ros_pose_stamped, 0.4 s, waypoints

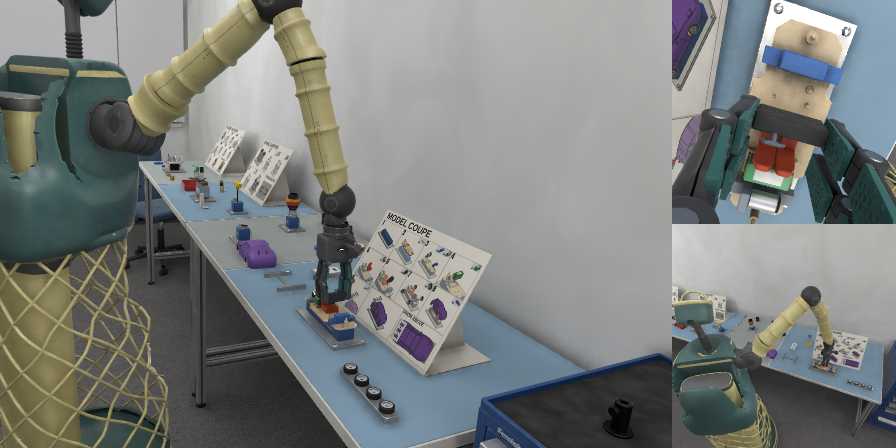R 208 -792 952, 0 -1 -100, -86 50 -1, 49. Base. Camera -867 -1480 1472, 81 52 -26, 55 -83 6
pose: {position: {x: 0.2083, y: -0.7918, z: 0.9524}, orientation: {x: 0.498, y: -0.867, z: 0.006, w: 0.002}}
gripper: {position: 0.0490}
base: {forward: 0.0000, left: 0.0000, turn_left: 0.000}

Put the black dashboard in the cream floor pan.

pose: {position: {x: 0.2069, y: -0.7965, z: 0.9405}, orientation: {x: 0.498, y: -0.867, z: 0.002, w: 0.001}}
gripper: {position: 0.0373}
